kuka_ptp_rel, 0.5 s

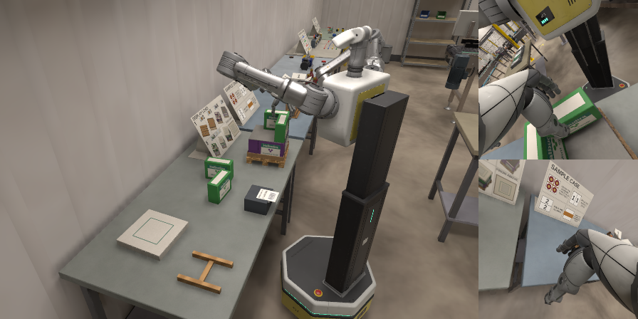R joints 99 82 -123 118 -135 36 -96, 542 -353 193, 0 0 -100, 100 0 0, 95, tips 9 -6 134, 24 103 137, 7 108 135, -11 108 132. L joints 100 47 -108 106 -36 55 82, 426 25 291, 1 -1 -100, 82 57 1, 73, tips 11 -7 134, 25 -96 135, 6 -96 135, -11 -96 132. Torso joints 831. Base. Camera -652 1268 986, 65 -56 -51, -66 -76 0

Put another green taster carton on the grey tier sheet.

R: PTP_REL {A1 -0.10, A2 -0.05, A3 -0.05, A4 -0.21, A5 0.01, A6 -0.22, A7 -0.06}
R: GRIP(96.1)
L: PTP_REL {A1 -2.30, A2 15.10, A3 -2.48, A4 5.14, A5 -4.24, A6 7.68, A7 -9.35}
L: GRIP(68.6)
L: SET_thumb({thumb_x 0.3, thumb_y -0.6, thumb_z 0.0})
L: SET_index({index_x -0.1, index_y 1.5, index_z 0.0})
L: SET_middle({middle_x 0.3, middle_y 2.5, middle_z 0.0})
L: SET_ring({ring_x -0.5, ring_y 1.1, ring_z 0.0})
